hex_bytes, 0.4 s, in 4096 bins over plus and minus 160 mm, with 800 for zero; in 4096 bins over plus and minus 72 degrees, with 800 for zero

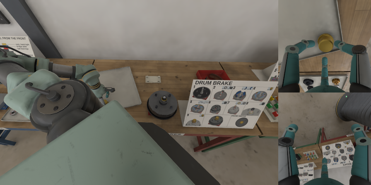R 524 220 -146, 0 100 0, -67 0 74, 142, tips 0 -82 147, 71 41 147, -71 41 147. L -238 618 386, 1 100 0, 45 0 -89, 59, tips 0 37 146, 32 -19 146, -33 -19 146. Base. Head 48 54. Camera 680, 0 81 59, 100 0 0

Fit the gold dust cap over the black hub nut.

7FA80180180080080000080080080080080080080080080080682583980080080094B800800800800800800800800800800800800800800
